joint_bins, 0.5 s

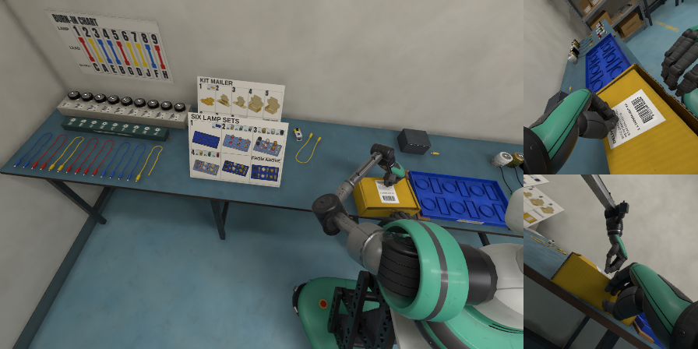R joints 5 34 -76 112 -80 -69 99, 336 -11 851, 76 8 -64, 64 8 77, 14, tips 15 32 124, 21 61 125, 4 62 126, -13 62 122, -28 64 109. L joints 47 22 -49 84 71 -72 -44, 487 4 891, 0 -1 -100, -11 99 -1, 0, tips 14 -46 123, 22 -50 125, 5 -49 125, -12 -51 122, -28 -53 109. Torso joints 317. Base. Camera -142 527 1746, 58 2 -82, 10 -99 5

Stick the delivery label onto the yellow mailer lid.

129 126 129 125 129 130 129 38 128 128 128 128 128 128 128 128 128 128 128 128 128 128 128 129 127 128 126 129 128 126 0 128 128 128 128 128 128 128 128 128 128 128 128 128 128 128 128 128 128 128
